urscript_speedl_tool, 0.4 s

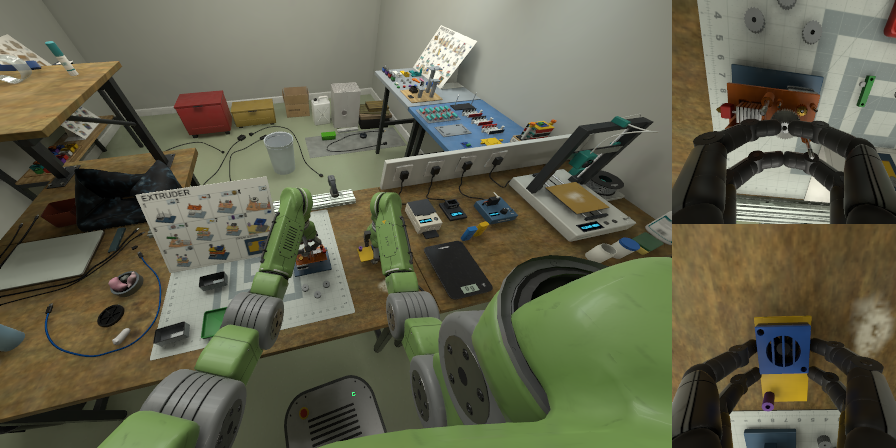R 147 744 470, 0 100 0, 22 0 -97, 54, tips 18 -35 146, 18 35 146, -18 35 146, -18 -35 146. L -115 702 460, -2 100 6, -95 0 -33, 5, tips 18 11 131, 18 -10 131, -18 -6 130, -18 6 130. Base. Camera 787, 0 78 63, 100 0 0

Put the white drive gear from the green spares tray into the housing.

speedl(in_tool([0.000, 0.000, 0.000, 0.00, 0.00, 0.00]), a=5) # right
rq_move(177) # right
set_thumb([0.000, 0.000, 0.000]) # right
set_index([0.000, 0.000, 0.000]) # right
set_middle([0.000, 0.000, 0.000]) # right
set_ring([0.000, 0.000, 0.000]) # right
speedl(in_tool([-0.001, 0.000, 0.007, 0.05, 0.00, 0.00]), a=5) # left
rq_move(255) # left
set_thumb([0.000, 0.000, 0.000]) # left
set_index([0.000, 0.000, 0.000]) # left
set_middle([0.000, 0.000, 0.000]) # left
set_ring([0.000, 0.000, 0.000]) # left
set_base([0.000, 0.000, 0.000])
